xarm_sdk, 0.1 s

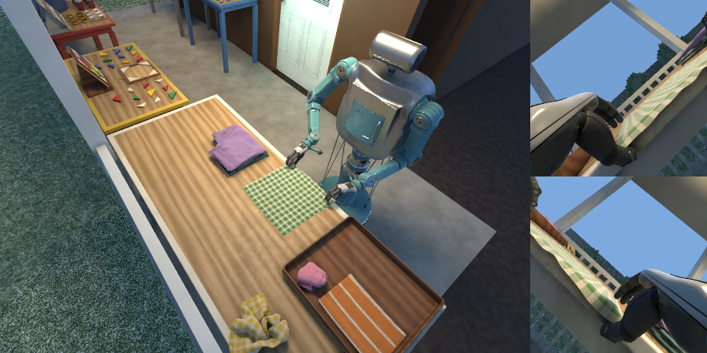R 464 -151 800, 71 11 -70, 69 11 72, 49, tips 15 15 125, 21 79 126, 4 79 125. L 462 156 809, 71 -11 -70, -69 10 -72, 50, tips 15 -14 125, 21 -79 125, 4 -79 125. Base. Camera 1256 581 1970, -41 -49 -77, -80 60 4
right.set_servo_cartesian([464.0, -150.9, 799.9, 134.2, 0.1, 98.8])
right.set_gripper_position(438)
right.move_thumb(15.3, 14.9, 124.6)
right.move_index(21.2, 79.2, 125.6)
right.move_middle(3.8, 79.5, 125.3)
left.set_servo_cartesian([462.2, 156.0, 809.1, -134.2, -0.2, -98.7])
left.set_gripper_position(439)
left.move_thumb(14.9, -14.2, 124.7)
left.move_index(21.2, -78.6, 125.4)
left.move_middle(4.0, -78.8, 125.3)
base.move(0.0, 0.0, 0.0)

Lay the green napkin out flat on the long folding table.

right.set_servo_cartesian([460.1, -151.9, 806.9, 134.2, 0.1, 98.9])
right.set_gripper_position(244)
right.move_thumb(15.3, 25.6, 124.6)
right.move_index(21.2, 67.2, 125.6)
right.move_middle(3.8, 67.5, 125.3)
left.set_servo_cartesian([459.2, 157.2, 812.1, -134.3, 0.3, -98.2])
left.set_gripper_position(280)
left.move_thumb(14.8, -23.2, 124.7)
left.move_index(21.2, -70.6, 125.4)
left.move_middle(4.0, -70.8, 125.3)
